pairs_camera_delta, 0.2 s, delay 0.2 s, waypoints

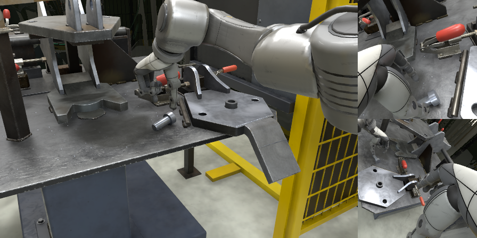R 346 -329 750, 0 91 42, -96 -11 25, 104, tips 9 -10 133, 25 112 135, 7 113 135, -11 113 131. L -37 -45 748, 14 82 55, 75 28 -60, 29, tips 13 -19 134, 16 -82 135, 7 -47 80, -11 -43 71. Camera 341, 0 -91 -42

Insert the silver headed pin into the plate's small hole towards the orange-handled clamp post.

R: position x=+0 y=+0 z=+0 rotation rx=+0.0 ry=+0.0 rz=+0.1 | L: position x=+10 y=-14 z=+8 rotation rx=-13.7 ry=-5.1 rz=+11.2 grip=+1 thumb thumb_x=-1 thumb_y=+1 thumb_z=+0 index index_x=+0 index_y=+0 index_z=+0 middle middle_x=+0 middle_y=+0 middle_z=+0 ring ring_x=+0 ring_y=+0 ring_z=+0
